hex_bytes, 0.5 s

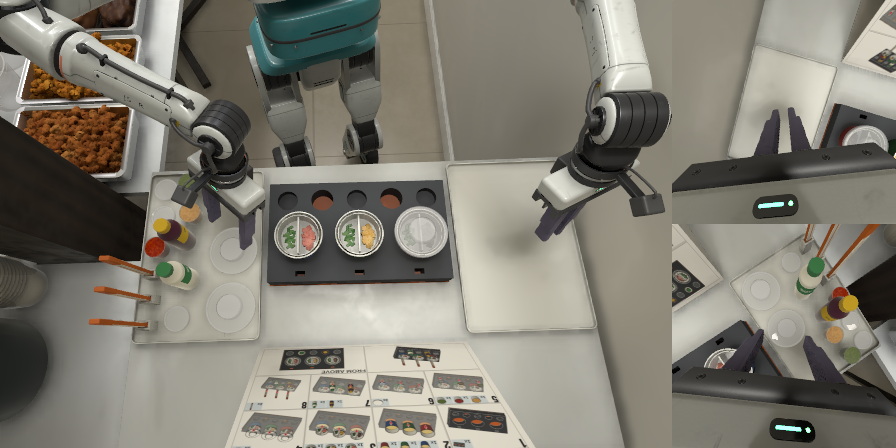R -216 684 204, -21 94 -26, -76 0 65, 75. L 366 639 186, 11 97 -23, -90 0 -44, 16. Camera 807, -2 96 30, 100 2 0

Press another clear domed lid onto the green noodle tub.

7CE8389237C981D88A6AD800800800800800800DFE
